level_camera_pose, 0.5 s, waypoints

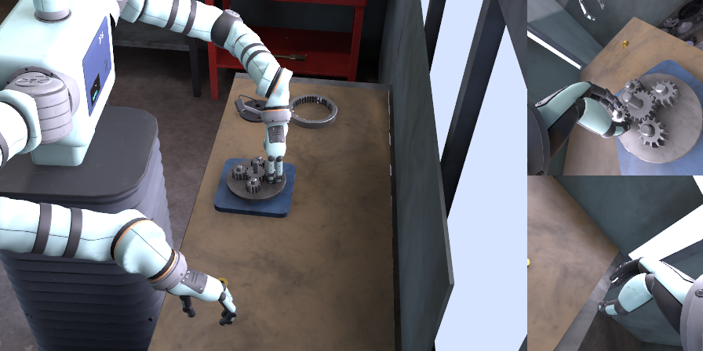R -88 832 580, 0 100 0, 99 0 -16, 41, tips 13 12 104, 20 66 105, 5 66 106. L 24 906 1007, 0 100 0, -13 0 99, 25, tips 13 -20 104, 20 -59 106, 5 -56 105. Camera 1822, 0 67 74, 100 0 0
R478708395500600500599500484041t500500500i500500500m500500500 L506726502500600500487500599025t500500500i500500500m500500500

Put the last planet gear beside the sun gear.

L506727502500600500487500599030t500503500i500498500m500498500
